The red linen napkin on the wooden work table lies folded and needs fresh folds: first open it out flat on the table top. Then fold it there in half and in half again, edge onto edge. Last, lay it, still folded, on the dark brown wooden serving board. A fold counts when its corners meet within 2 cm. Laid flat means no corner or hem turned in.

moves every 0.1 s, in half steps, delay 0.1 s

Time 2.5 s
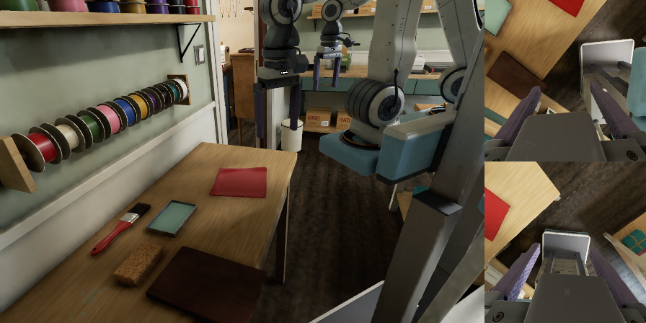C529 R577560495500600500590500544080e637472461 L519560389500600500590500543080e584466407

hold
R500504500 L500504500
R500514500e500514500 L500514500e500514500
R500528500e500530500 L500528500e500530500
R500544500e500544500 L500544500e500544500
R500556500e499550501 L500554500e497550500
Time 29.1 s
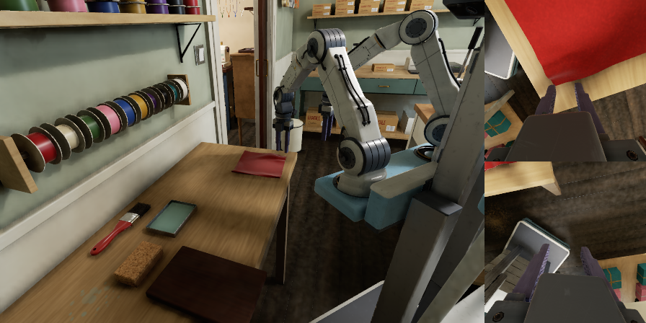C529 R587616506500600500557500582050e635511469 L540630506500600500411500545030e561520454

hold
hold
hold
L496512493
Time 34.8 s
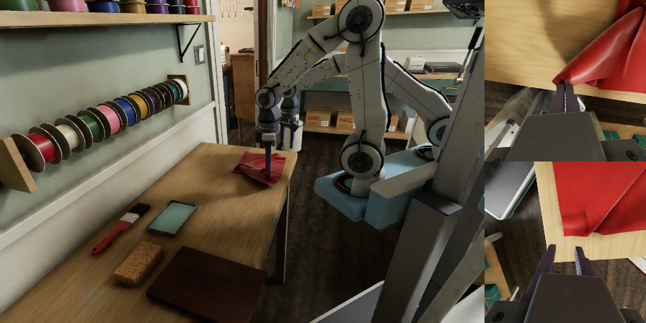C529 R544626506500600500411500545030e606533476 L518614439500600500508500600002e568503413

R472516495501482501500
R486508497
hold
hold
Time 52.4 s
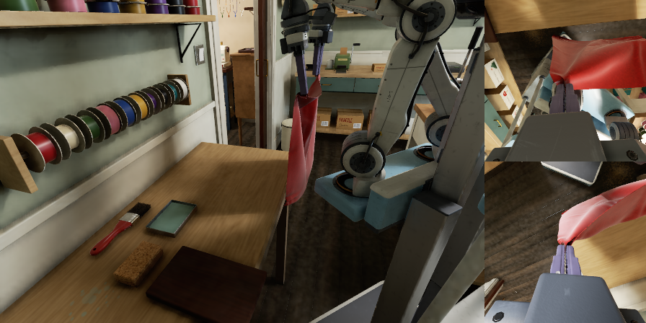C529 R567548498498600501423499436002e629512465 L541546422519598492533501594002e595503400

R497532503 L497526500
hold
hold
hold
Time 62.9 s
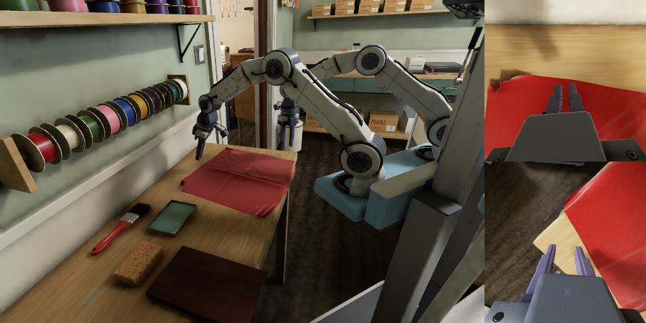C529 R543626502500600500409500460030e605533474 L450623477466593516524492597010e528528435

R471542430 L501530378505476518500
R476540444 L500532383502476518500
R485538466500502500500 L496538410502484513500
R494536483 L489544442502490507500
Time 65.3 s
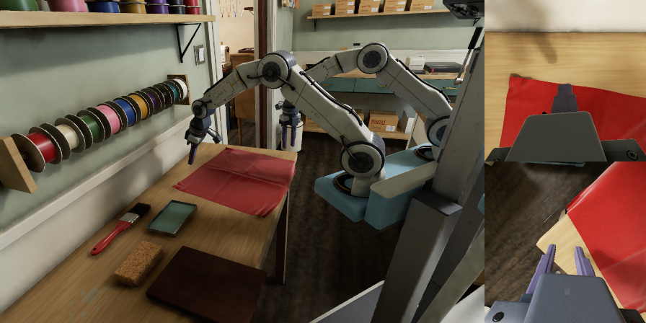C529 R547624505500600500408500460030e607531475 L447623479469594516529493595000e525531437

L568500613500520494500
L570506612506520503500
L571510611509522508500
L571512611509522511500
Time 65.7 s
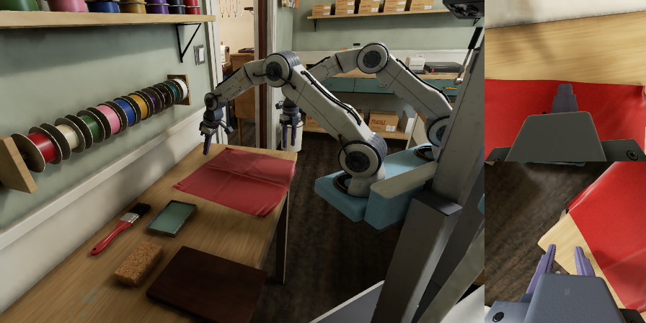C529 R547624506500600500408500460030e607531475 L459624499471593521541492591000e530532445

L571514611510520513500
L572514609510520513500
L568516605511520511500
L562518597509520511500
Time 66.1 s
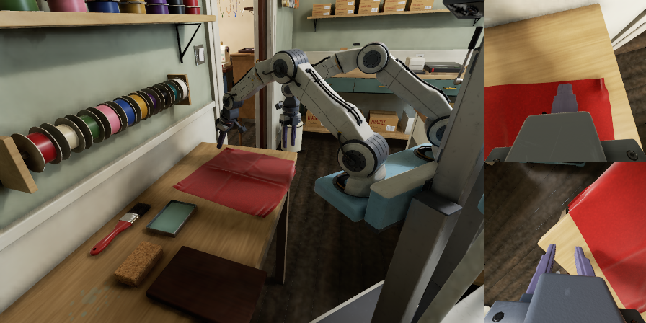C529 R547624506500600500408500460030e607531475 L470626516468590529551490585000e535532451

L546526573507514507500
L529532545504508504500
L514538520
L503538508
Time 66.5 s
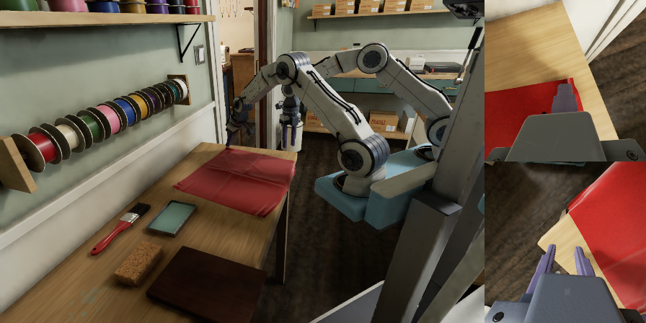C529 R547624506500600500408500460030e607531475 L478632528467588535558490581000e538535458

L485528507501498499500
L466514512503494497500
L454504516504490496500
L451504516504488496500
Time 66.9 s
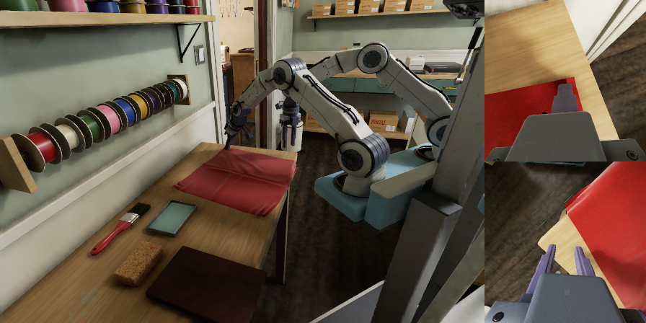C529 R547624506500600500408500460030e607531475 L474635530467587535556488582000e535540460

L449504518504488496500
L449504518504488496500
L449504518504488496500
L452500515504490496500
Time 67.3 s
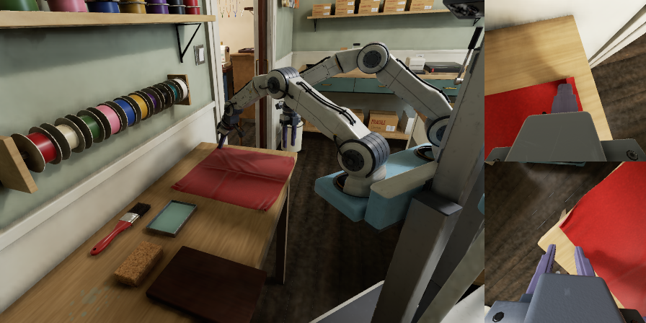C529 R547624506500600500408500460030e607531475 L466635533467587535550485585000e532546461

L466484509
L483466500501496496514
L500450477497494494509
L509446453491488489515
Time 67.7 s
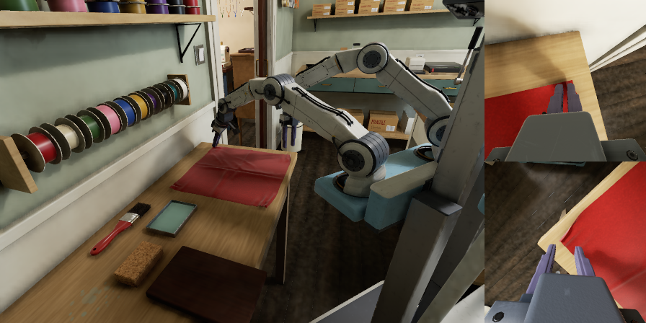C529 R547624506500600500408500460030e607531475 L461631534468588535546482587014e529551462

L514448430486484480500
L518452418481482476516
L518458418481482476500
L517464428484484479500
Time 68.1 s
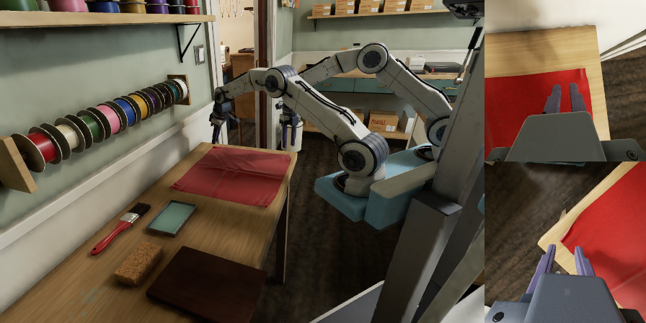C529 R547624506500600500408500460030e607531475 L463622522475594525536486592014e530544457

L512476447
L508484469496496493500
hold
hold
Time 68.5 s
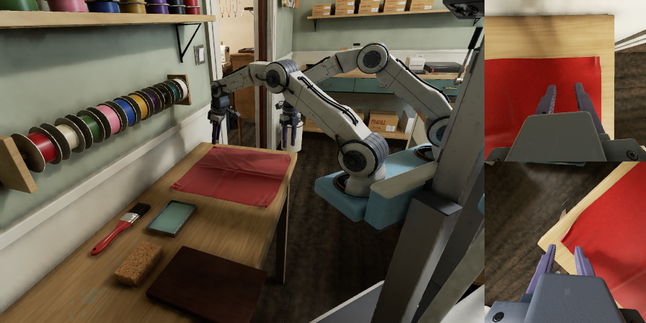C529 R547624506500600500408500460030e607531475 L465618513481596518530488595030e530539453

hold
hold
R496506499500512500494 L515500464499490496500
R490512499500526500489 L531500430494482492500
R486514497500538500500 L546496397493474487500
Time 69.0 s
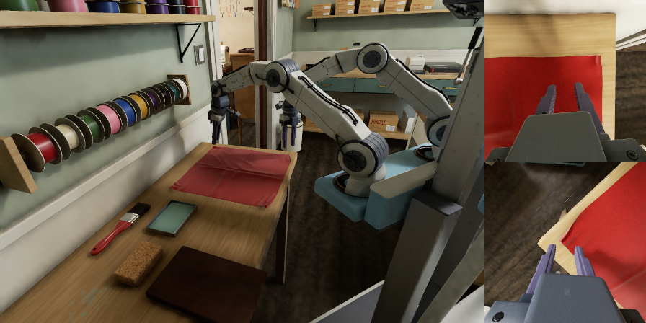C529 R547624506500600500408500462028e607532475 L466618512481597517528488595030e530538453

R486514497500540500494 L553498387491470486500
R486516497500540500500 L556498379491468483500
R484516496500540500495 L557498377491468483500
R486516497500540500500 L557498377491468483500
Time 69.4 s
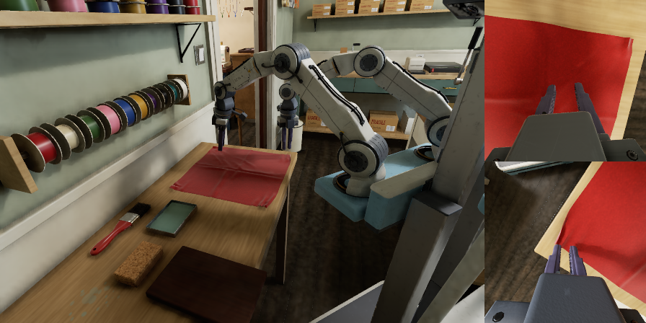C529 R544627505500600500401500484013e605534475 L474618493487599510511491599030e535526443

R486516497500538500500 L560498377490468485500
R490524499500530500500 L559502379490468485500
R493530499501518501500 L562504379490468485500
R497534500 L563506380494466489500
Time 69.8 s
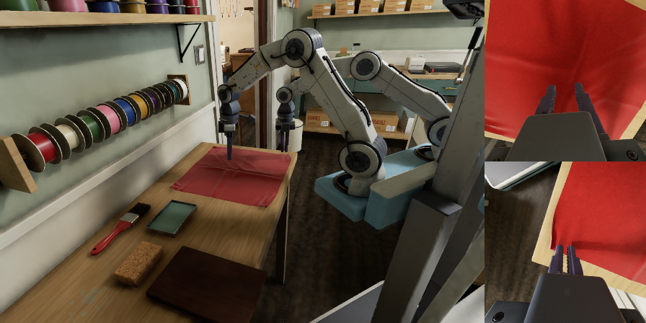C529 R542630505500600500400500507006e602538476 L484618471495600503490496599030e541517433

R500534500500502500509 L566508383496466493500
R503524500 L567512384499466496500
R507512498500500500515 L569516386499466499500
R513504498 L570516387499466499500
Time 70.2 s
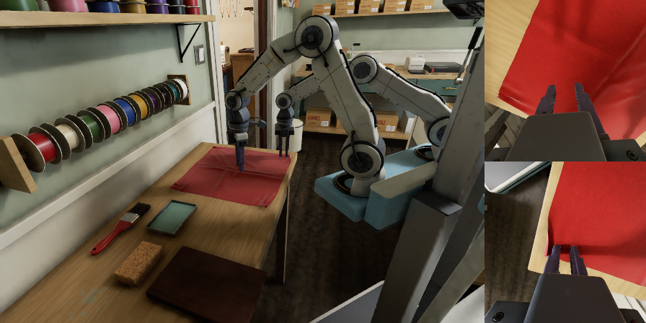C529 R541636505500600500401500511022e601540476 L497620447500600500467499594030e550509420

R513504498500500500509 L570518387499466499500
R514502500 L568518393499466499500
R514502500500500500509 L562516401500470500500
R516504498 L548512427500478500500
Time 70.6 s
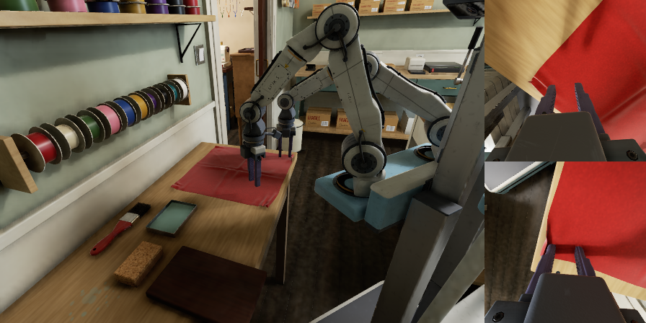C529 R543636504500600500401500511039e602538476 L509623427500600500448500585030e558505412

R514504497500500500509 L530506454
R513504498 L515504479
R514504500
hold
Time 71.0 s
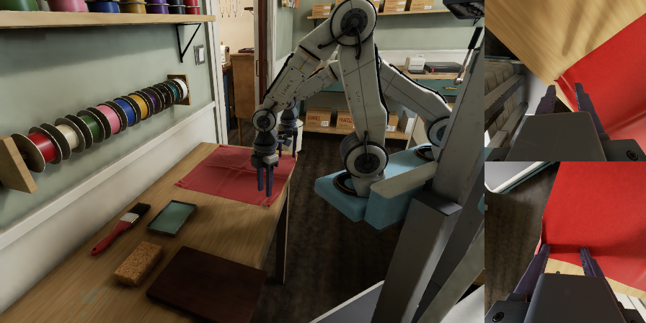C529 R545636504500600500401500511048e603537476 L514624419500600501442499581030e561504410

R507500498
R503486500
R503472500500498500493
R503466503500486500495
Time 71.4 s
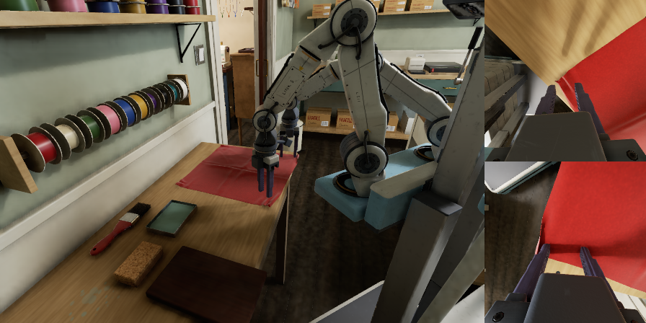C529 R546635504500600500401500511048e604536476 L514624419500600500442500582030e561504410

R503472503500472500500
R504478504500462500496
R504482504500460500492
R504482504500460500500
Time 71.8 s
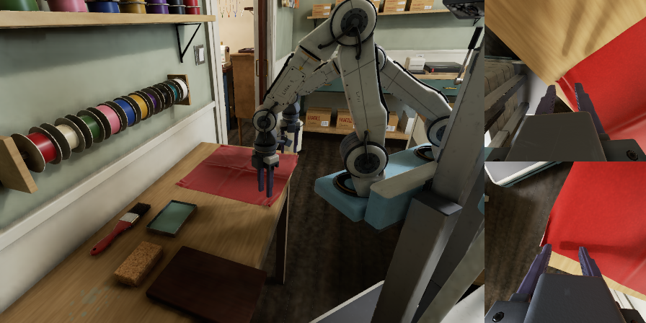C529 R547630505500600500400500494035e606533475 L514624419500600500442500582030e561504410

R504482504500458500495
R504482504500458500500
R506482506500460500500
R506484506500472500500
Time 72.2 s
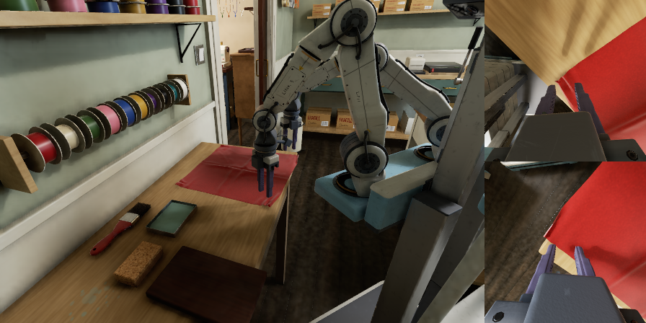C529 R548627505500600500405500469030e607531475 L514624419500600500442500582030e561504410

R504486504500484500500
R503490503
hold
hold
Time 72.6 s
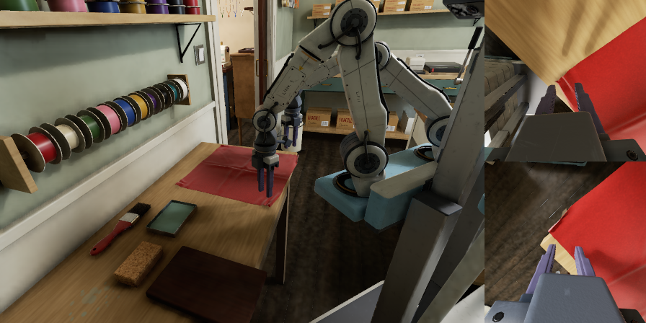C529 R548625506500600500408500460030e608531475 L514624419500600500442500582030e561504410

hold
L500508500499484499500
L501518501499470499500
L500524503499460499500
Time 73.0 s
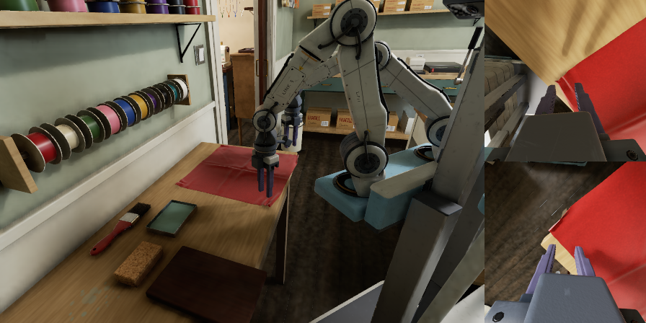C529 R549624506500600500408500460030e608530475 L514625419500600500438500579030e559505410

L503526503499458499500
L501526504500458500500
L503526503500460500500
L499528504500466500500
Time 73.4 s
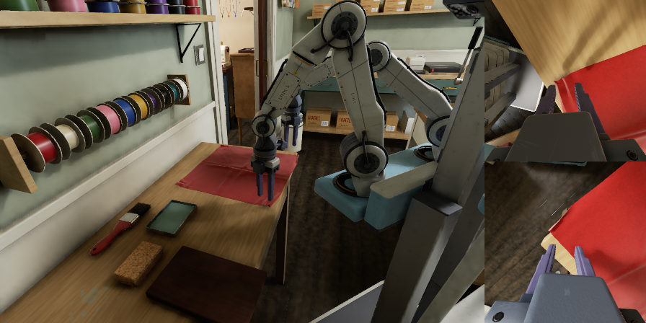C529 R549624506500600500408500460030e608530475 L515629420501600499422501563030e556506411

L499528504499474499500
L496530504500484500500
L494528503500492500506
L499520501500498500500
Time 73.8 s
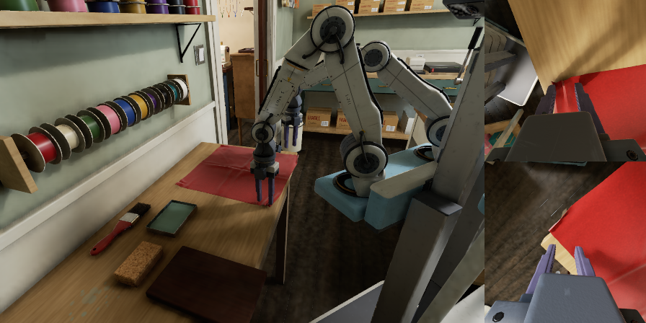C529 R549624506500600500408500460030e608530475 L514635420501600499412501548030e549508413

L501510499500500500504
L507508496
L508508494
hold
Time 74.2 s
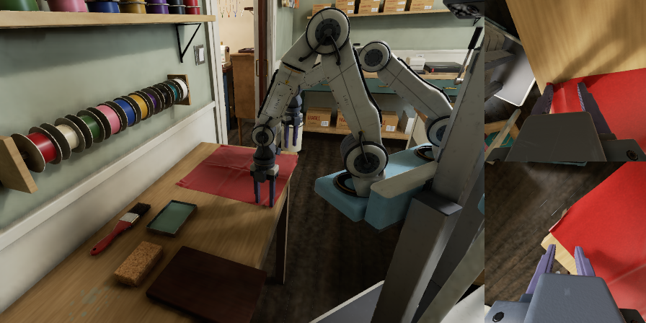C529 R549624506500600500408500460030e608530475 L514636420501600500412501547039e549508413

L508502497499502499500
L506482500499506499500
L501460504500514500500
L486448531501524504500
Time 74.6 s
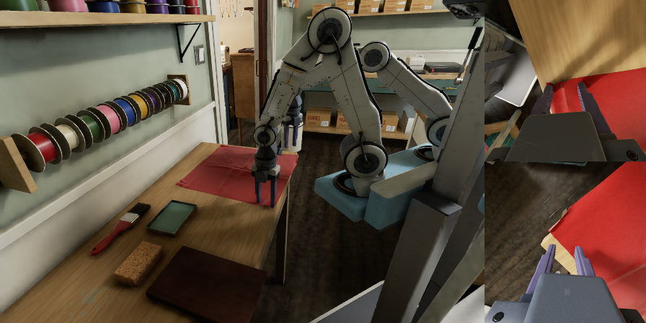C529 R549625506500600500408500460030e608531475 L515635420500600499412501548039e550508413

L474452561503532506496
L462464588504538507500
L455474601506542508493
L452478610506544508500
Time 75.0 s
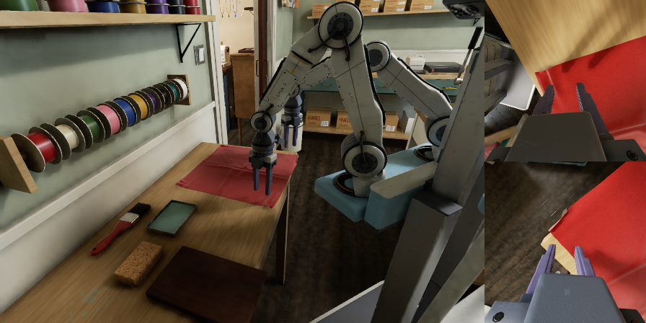C529 R549624506500600500408500460030e608530475 L511627429497600501422497563035e556506414

L454480611506544508496
L451480611504542510500
L452480610504542510496
L451482611506542511500
